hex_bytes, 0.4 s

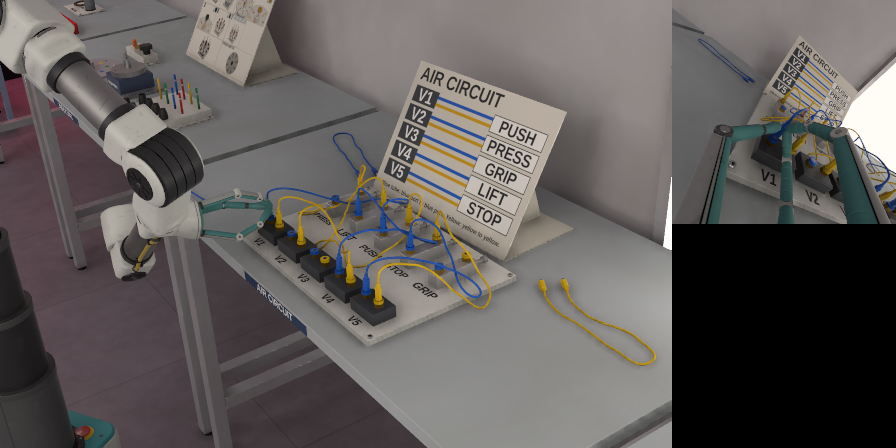R -201 836 1619, 90 14 42, 44 -13 -89, 5, tips 0 -11 198, 7 6 197, -1 6 197. Base. Camera 902, -3 48 88, 100 7 0

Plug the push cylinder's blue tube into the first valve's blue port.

7D280B80C800800800CDF80080080080280E80C81F80D7FF800800800
